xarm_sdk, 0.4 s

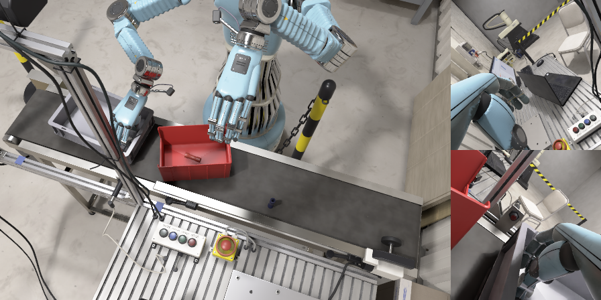R 606 -277 808, 2 -9 -100, 99 -16 4, 35, tips 16 63 127, 25 114 127, 7 114 127, -12 115 122, -28 118 106. L 661 77 1204, 0 0 -100, -100 0 0, 108, tips 16 -23 126, 25 -155 127, 6 -155 127, -11 -156 122, -28 -156 103. Camera 1112 204 1917, -45 -12 -89, -31 95 3
right.set_servo_cartesian([606.0, -277.1, 807.7, 178.0, 4.9, 80.6])
right.set_gripper_position(273)
right.move_thumb(16.0, 63.1, 126.9)
right.move_index(25.2, 114.1, 126.9)
right.move_middle(6.6, 114.4, 127.1)
right.move_ring(-11.7, 115.3, 122.4)
right.move_little(-27.6, 118.2, 106.1)
left.set_servo_cartesian([661.0, 77.1, 1203.8, 179.9, 0.0, -90.0])
left.set_gripper_position(850)
left.move_thumb(16.1, -22.9, 126.4)
left.move_index(24.9, -155.2, 127.3)
left.move_middle(6.5, -155.1, 127.3)
left.move_ring(-11.4, -155.9, 122.4)
left.move_little(-28.0, -155.7, 103.1)

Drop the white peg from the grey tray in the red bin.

right.set_servo_cartesian([607.4, -277.4, 796.6, 177.9, 4.9, 80.5])
right.set_gripper_position(164)
right.move_thumb(16.1, 70.6, 126.5)
right.move_index(25.2, 106.7, 127.1)
right.move_middle(6.6, 107.1, 127.1)
right.move_ring(-11.7, 108.0, 122.4)
right.move_little(-27.6, 110.8, 106.1)
left.set_servo_cartesian([661.2, 77.1, 1203.8, 179.9, 0.0, -90.0])
